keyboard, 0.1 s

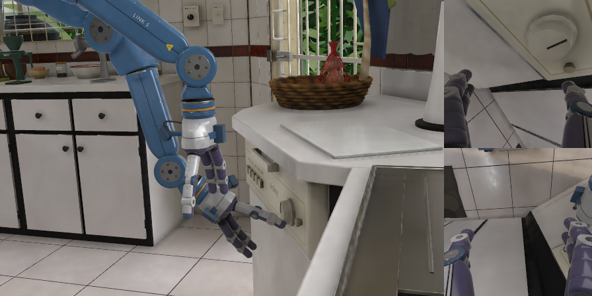R -46 289 946, 1 100 -1, 33 0 94, 126, tips 0 -75 146, 12 74 147, -12 74 147. L 65 422 1086, 78 62 -11, 40 -63 -67, 126, tips 0 75 146, 12 -74 147, -12 -74 147. Camera 1151, -1 21 98, 100 5 0

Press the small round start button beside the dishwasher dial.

L> d10 r1 w2
